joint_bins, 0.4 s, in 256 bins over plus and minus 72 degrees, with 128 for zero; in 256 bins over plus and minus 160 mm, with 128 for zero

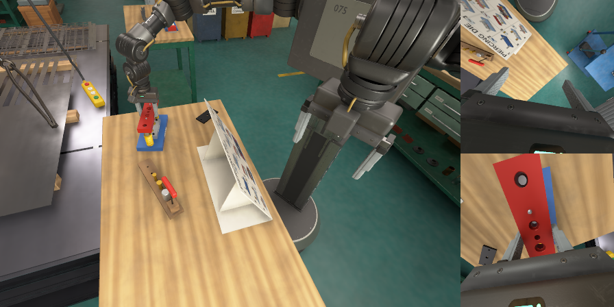R joints 76 62 -106 69 -61 4 -127, 476 -591 974, 0 0 -100, 72 -69 0, 54. L joints 122 17 -102 97 -84 30 168, 511 131 1335, -1 0 -100, 0 100 0, 110. Torso joints 942. Base. Camera 844 169 1635, -52 -40 -76, -67 74 6

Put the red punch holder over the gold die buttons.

127 127 128 127 129 128 128 102 128 128 128 128 128 128 128 255 128 128 128 128
